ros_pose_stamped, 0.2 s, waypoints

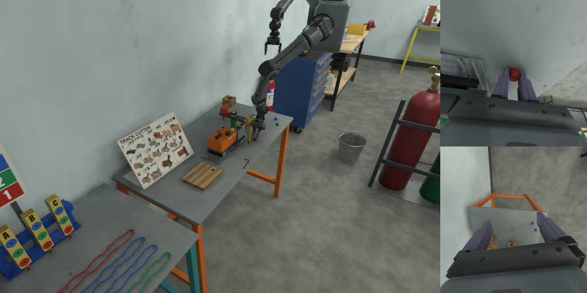R 362 -300 424, 0 0 -100, -100 0 0, 94. L 343 311 18, 10 40 -91, -97 25 0, 22. Base. Camera 49 1927 1079, 26 -78 -57, -95 -31 -1
right_pose: {position: {x: 0.3616, y: -0.3001, z: 0.4241}, orientation: {x: -0.706, y: 0.708, z: -0.001, w: 0.001}}
right_gripper: {position: 0.0940}
left_pose: {position: {x: 0.3426, y: 0.3109, z: 0.0182}, orientation: {x: -0.598, y: 0.773, z: 0.130, w: 0.166}}
left_gripper: {position: 0.0224}
base: {forward: 0.0000, left: 0.0000, turn_left: 0.000}

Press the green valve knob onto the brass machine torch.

right_pose: {position: {x: 0.3615, y: -0.2998, z: 0.4242}, orientation: {x: -0.706, y: 0.708, z: -0.001, w: 0.001}}
left_pose: {position: {x: 0.3427, y: 0.3109, z: 0.0334}, orientation: {x: -0.598, y: 0.773, z: 0.130, w: 0.166}}
left_gripper: {position: 0.0000}
base: {forward: 0.0001, left: 0.0000, turn_left: 0.000}
